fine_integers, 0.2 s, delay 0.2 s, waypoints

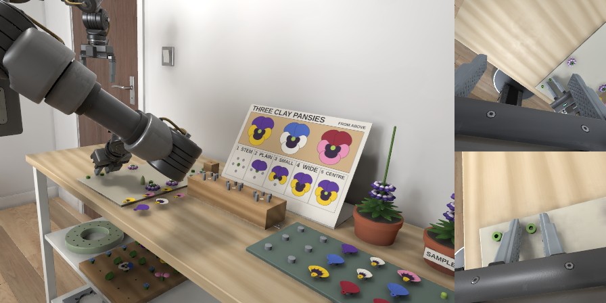R 454 27 26, 13 72 -68, 98 -17 0, 26. L 583 214 316, 0 0 -100, 34 -94 0, 110. Base. Camera -183 -893 399, 81 53 -26, 56 -82 6
45404,2708,2593,-19076,-16029,-8268,2566,58258,21407,31578,-30924,-5337,22,11000,0,0,0

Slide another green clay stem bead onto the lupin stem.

45512,2779,2477,-19081,-16024,-8285,766,58264,21395,31577,-30921,-5335,21,11000,-11,-3,-10
